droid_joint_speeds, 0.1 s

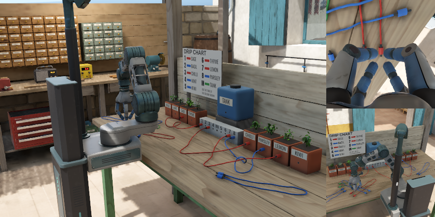R joints 2 -85 28 95 0 58 -79, 280 403 934, 0 -1 -100, -95 32 0, 23, tips 0 -21 158, 21 0 157, 0 21 158, -21 0 158. Torso joints 594. Base. Camera -435 -1427 1466, 45 86 -24, 88 -48 -3

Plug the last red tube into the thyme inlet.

[0.12, -0.06, 0.23, 0.24, 0.00, -0.48, -0.06, 0.86, 0.000, 0.000, 0.000, 0.000, 0.000, 0.000, 0.000, 0.000, 0.000, 0.000, 0.000, 0.000, 0.000, 0.000, 0.000, 0.00]
